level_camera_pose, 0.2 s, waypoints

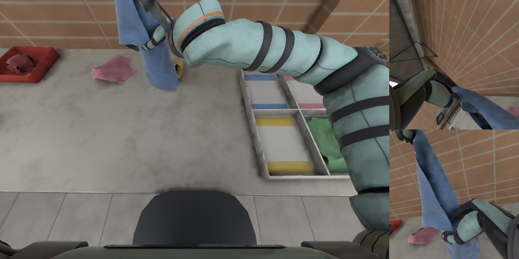R -113 195 354, -83 51 23, 27 0 96, 32, tips 13 17 105, 18 62 105, 3 62 105. L -144 19 382, -51 79 35, 65 62 -45, 0, tips 12 -39 102, 18 -49 105, 3 -43 103. Base. Head 0 49. Camera 445, 0 89 46, 100 0 0
R472549339417551523527500596032t500500500i500500500m500500500 L464505346449579535565562455000t500500500i500500500m500500500 B500500500 E500500

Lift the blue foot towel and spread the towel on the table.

R469549340417551523527500596032 Lt503490496i499512495m500500501
